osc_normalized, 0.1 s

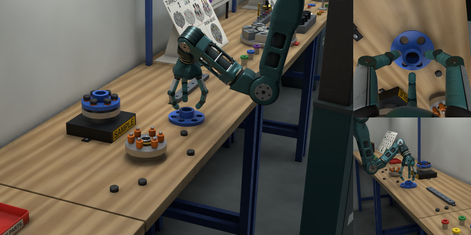R 390 57 60, 0 0 -100, -69 73 0, 62, tips 0 -39 153, 34 19 153, -34 20 152. Base. Camera -645 1513 760, 55 -74 -39, -80 -60 1

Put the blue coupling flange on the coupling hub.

[0.000, 0.000, -0.016, 0.000, 0.000, 0.000, 0.16, 0.000, 0.000, 0.000, 0.000, 0.000, 0.000, 0.000, 0.000, 0.000, 0.000, 0.000, 0.000]
